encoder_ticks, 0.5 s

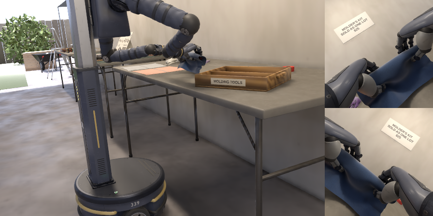R joints 57 41 -110 115 -44 -73 112, 515 -77 903, 71 19 -68, 66 16 73, 19, tips 16 33 124, 20 68 125, 4 65 125, -12 66 121, -28 64 109. L joints 5 26 -45 113 -45 -35 68, 518 48 902, 69 -22 -69, -66 20 -73, 29, tips 16 -25 124, 21 -71 125, 4 -69 125, -13 -67 121, -28 -66 109. Torso joints 737. Base. Camera -418 -1678 1086, 39 89 -25, 91 -42 -8
2700,2510,799,3360,1549,1215,3326,19,16,33,124,20,68,125,4,65,125,-12,66,121,-28,64,109,2107,2342,1540,3338,1532,1649,2816,29,16,-25,124,21,-71,125,4,-69,125,-13,-67,121,-28,-66,109,737,0,0,2048

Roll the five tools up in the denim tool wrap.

2689,2507,798,3353,1536,1212,3331,4,17,43,120,20,60,123,4,63,124,-12,65,121,-28,64,109,2090,2335,1549,3329,1502,1666,2834,15,16,-39,121,21,-62,123,4,-66,124,-13,-67,121,-28,-66,109,737,0,0,2048
